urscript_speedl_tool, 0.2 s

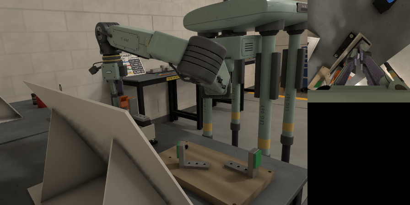R -146 187 767, 0 100 1, 16 -1 99, 5. Base. Camera 315, -2 24 97, 100 7 0

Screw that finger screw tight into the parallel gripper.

speedl(in_tool([0.003, 0.001, 0.000, 0.02, 0.03, 1.68]), a=5)
rq_move(255)
set_base([0.000, 0.000, 0.00])
